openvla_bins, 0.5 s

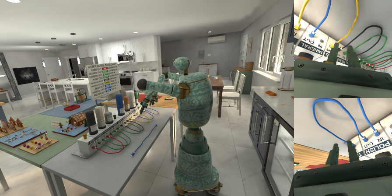R 52 77 1657, -20 74 64, -84 20 -50, 24. L -63 145 1410, -42 89 19, 13 27 -96, 24. Base. Camera 654, -8 -96 -27

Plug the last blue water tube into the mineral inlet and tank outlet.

158 146 87 135 196 147 56 139 161 52 122 59 110 56 128 128 128
